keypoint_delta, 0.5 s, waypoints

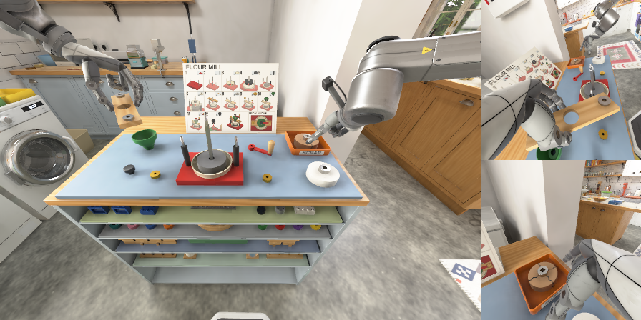R 263 265 462, -29 85 44, 83 -1 56, 72, tips 9 -10 133, 16 111 134, 7 47 80, -11 43 71. L -322 160 441, 16 97 -21, -82 1 -57, 43, tips 14 -20 134, 26 -79 135, 6 -79 135, -11 -47 60. Camera 381, 0 63 77, 100 0 0

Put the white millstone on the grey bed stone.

R485517409514500524521501493t500499500m500500499r500500500 L500500500512499508488500491t501482496i499508499m500509497r500501500
